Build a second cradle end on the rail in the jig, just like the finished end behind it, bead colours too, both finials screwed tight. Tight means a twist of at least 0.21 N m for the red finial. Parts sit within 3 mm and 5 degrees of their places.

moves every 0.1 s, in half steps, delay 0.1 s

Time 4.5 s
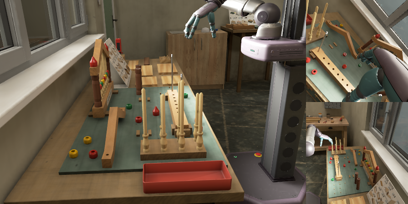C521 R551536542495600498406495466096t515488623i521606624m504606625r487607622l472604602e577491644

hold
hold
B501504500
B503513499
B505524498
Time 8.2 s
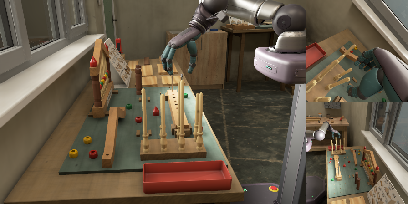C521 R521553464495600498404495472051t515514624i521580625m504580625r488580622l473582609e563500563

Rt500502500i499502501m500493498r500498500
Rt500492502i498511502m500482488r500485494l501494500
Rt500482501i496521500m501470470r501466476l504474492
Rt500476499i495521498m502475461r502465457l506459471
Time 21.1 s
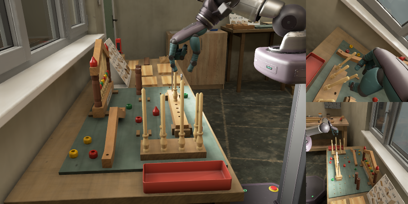C521 R521547450494600499400494498017t515525624i515569625m506544574r490540566l479539560e551490542

R500522502500498500500
R500544502e490524500
R500560502e486532495
R500562500e484534491
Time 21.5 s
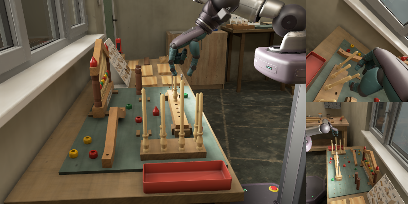C521 R521552450495600499400495497017t515525624i515569625m506544574r490540566l479539560e550491542

R502554500
R504544502
R504526502500500500500
hold
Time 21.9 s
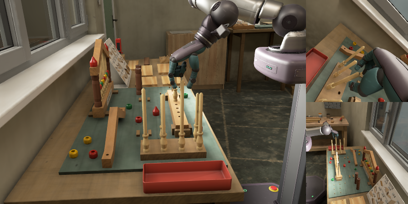C521 R521561450495600499400495497017t515525624i515569625m506544574r490540566l479539560e548496541

hold
Rt500505500i500495500
hold
Ri500495500
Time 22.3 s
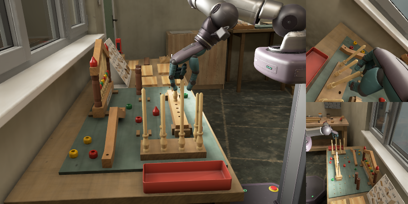C521 R521562450495600499400495497014t515527624i515567626m506544574r490540566l479539560e548497541

Rt500504500i500494500
Ri500494500
Rt500503500i500494500
Rt500504500i501494500
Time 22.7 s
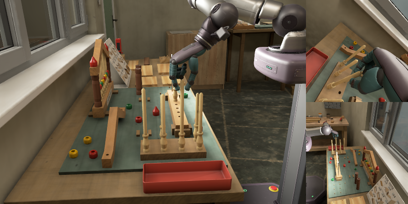C521 R521562450495600499400495497005t515532624i515560626m506544574r490540566l479539560e548497541

Rt500504500i501494500
Rt500502500
Rt501503499i501495498l500500499
Rt501508497i501491496m500500497r500500497l500500498
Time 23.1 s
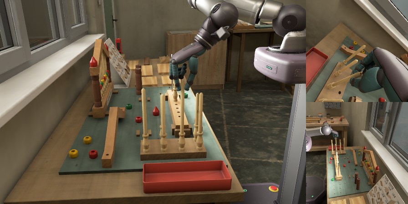C521 R521562450495600499400495497002t515533625i516556627m506544574r490540566l479539560e548497541

Rt501511496i501489495l501500497
Ri501490496m500500497r500500497
Rt502511497i502490497m500500497r500500497l501501497
Rm500500497r500500497
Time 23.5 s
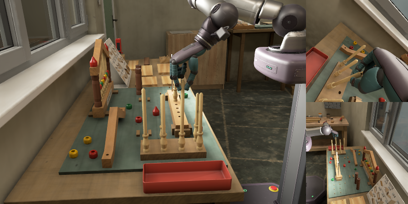C521 R521562450495600500400495497001t515534624i516555625m506544571r490540563l479539557e548497541

Rm500500497r500500497l500500498
Rt501511497m500500497r500500497l500500498
hold
Ri501489496m500500497r500501497l500501498
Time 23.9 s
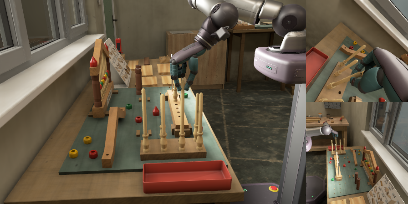C521 R521562450495600499400495497001t515534624i517556626m506544567r490540559l479539554e548497541

R504490500
R504478500m500500497l500501498
R502462500
R500452502t502511497m500501498r499501499l500501499e510480504
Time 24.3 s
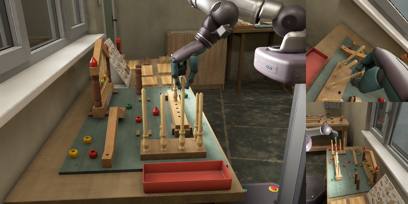C521 R521560449495600500400495497001t515534624i516555626m506544564r490541557l479541552e548496541

R500446502e510480504
R502450502e510482504
R502464500e506486500
hold
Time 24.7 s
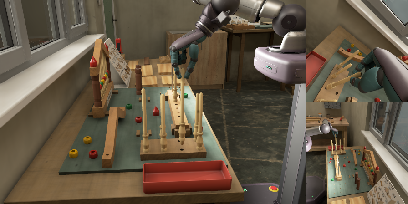C521 R521553450495600499400495497001t515534624i516555626m506545563r490542556l478541551e550492542

hold
hold
hold
hold
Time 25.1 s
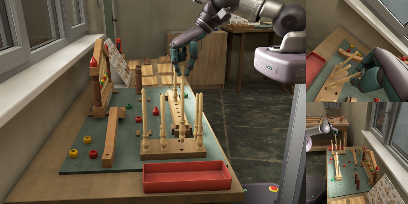C521 R521550449495600500400495497001t515534624i516555626m506545563r490542556l478541551e550491541

hold
R502498504
hold
hold
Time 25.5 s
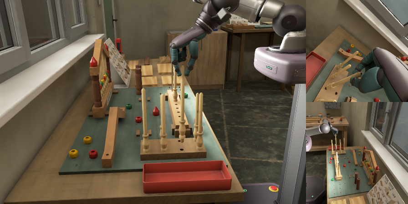C521 R521550450495600500400495497001t515534624i516555626m506545563r490542556l478541551e550491542

hold
hold
R491488532500502500500t502513496i502487495r500501499
R481478563500504500500
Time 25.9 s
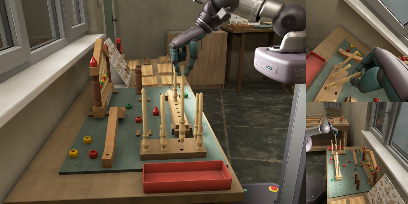C521 R521550450495600500400495497001t515534624i516555626m506545563r490542556l478541551e550491542

R471470603500510500500t503514496e558500587
R472468623500516500500e570504593
R476472631500520500500e578506594
R484474631500524500500e582502586
